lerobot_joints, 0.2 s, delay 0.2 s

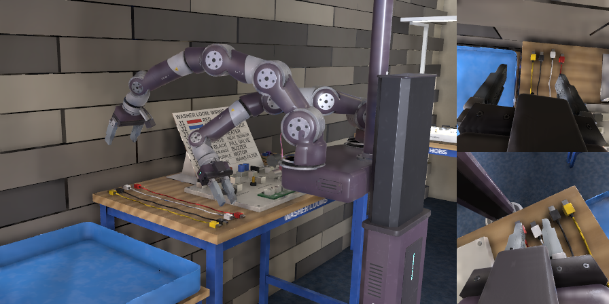R joints -47 73 4 50 -141 -82 45, 281 254 41, -69 16 -70, 24 97 -1, 32. L joints 20 36 25 52 20 38 -37, 664 357 196, 54 -3 -84, -8 -100 -2, 85. Torso joints 740. Base. Camera -652 1317 479, 65 -74 -20, -75 -66 1
{"right_j1.pos": -47.3, "right_j2.pos": 72.9, "right_j3.pos": 4.3, "right_j4.pos": 49.8, "right_j5.pos": -141.2, "right_j6.pos": -81.6, "right_j7.pos": 45.5, "right_grip.pos": 34, "left_j1.pos": 19.7, "left_j2.pos": 36.0, "left_j3.pos": 25.3, "left_j4.pos": 52.0, "left_j5.pos": 19.8, "left_j6.pos": 37.7, "left_j7.pos": -37.3, "left_grip.pos": 90, "t1.pos": 740.1, "forward.pos": 0.0, "left.pos": 0.0, "turn_left.pos": 0.0}

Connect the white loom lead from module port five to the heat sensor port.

{"right_j1.pos": -46.3, "right_j2.pos": 85.3, "right_j3.pos": 0.5, "right_j4.pos": 38.7, "right_j5.pos": -136.9, "right_j6.pos": -88.2, "right_j7.pos": 45.7, "right_grip.pos": 34, "left_j1.pos": 19.7, "left_j2.pos": 35.9, "left_j3.pos": 25.4, "left_j4.pos": 52.1, "left_j5.pos": 19.8, "left_j6.pos": 37.7, "left_j7.pos": -37.3, "left_grip.pos": 90, "t1.pos": 740.3, "forward.pos": 0.0, "left.pos": 0.0, "turn_left.pos": 0.0}
